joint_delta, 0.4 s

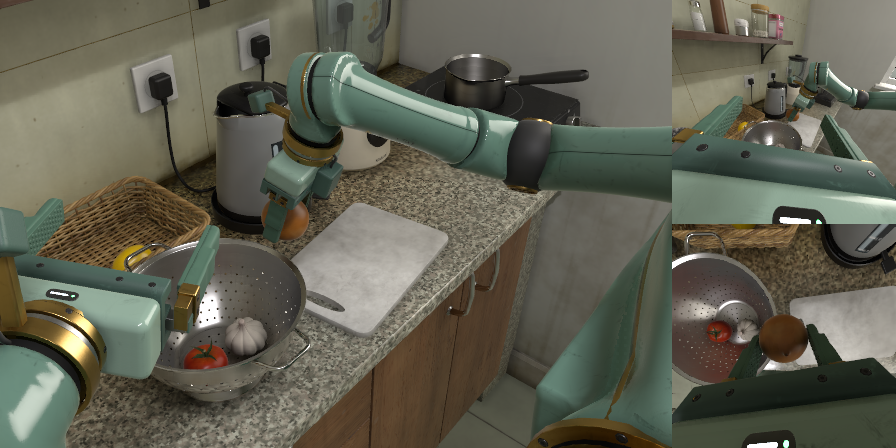R joints 70 15 -52 91 96 -134 -90, 561 -81 181, 32 4 -95, 22 -97 4, 61. L joints 21 52 10 133 -99 59 -38, 434 206 384, 57 -82 -7, -82 -56 -13, 110. Torso joints 358. Camera 63 401 678, 52 -61 -59, -76 -65 0

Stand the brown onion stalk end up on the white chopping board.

R422584534552475548420497 L500500500500499500501500
